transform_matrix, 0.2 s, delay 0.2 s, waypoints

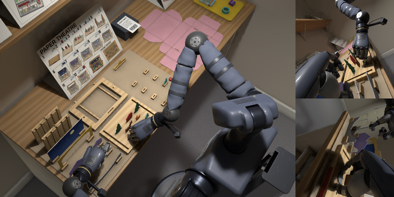R 426 31 865, 54 -3 -84, 11 99 3, 23, tips 14 20 124, 15 72 126, 7 44 74, -10 40 66, -21 40 59. L 444 217 947, 10 -52 -85, -17 83 -53, 18, tips 17 -24 106, 17 -70 108, 6 -43 74, -10 -40 66, -22 -39 60. Base. Camera 83 539 2194, 27 -45 -85, -80 -60 7
right matrix: -0.837 0.108 0.536 0.426 0.109 0.994 -0.030 0.031 -0.535 0.034 -0.844 0.865; gripper: 0.023; thumb: 0.014 0.020 0.124; index: 0.015 0.072 0.126; middle: 0.007 0.044 0.074; ring: -0.010 0.040 0.066; little: -0.021 0.040 0.059
left matrix: -0.981 -0.166 0.097 0.444 -0.192 0.829 -0.525 0.217 0.006 -0.534 -0.846 0.947; gripper: 0.018; thumb: 0.017 -0.024 0.106; index: 0.017 -0.070 0.108; middle: 0.006 -0.043 0.074; ring: -0.010 -0.040 0.066; little: -0.022 -0.039 0.060
base: 0.000 0.000 0.000

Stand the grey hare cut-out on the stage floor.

right matrix: -0.839 0.105 0.534 0.427 0.109 0.994 -0.026 0.030 -0.534 0.036 -0.845 0.864; gripper: 0.014; thumb: 0.016 0.025 0.124; index: 0.015 0.066 0.126; ring: -0.010 0.041 0.066; little: -0.021 0.039 0.059
left matrix: -0.981 -0.166 0.097 0.444 -0.192 0.829 -0.525 0.217 0.007 -0.533 -0.846 0.948; ring: -0.010 -0.041 0.066; little: -0.021 -0.039 0.059
base: 0.000 0.000 -0.001
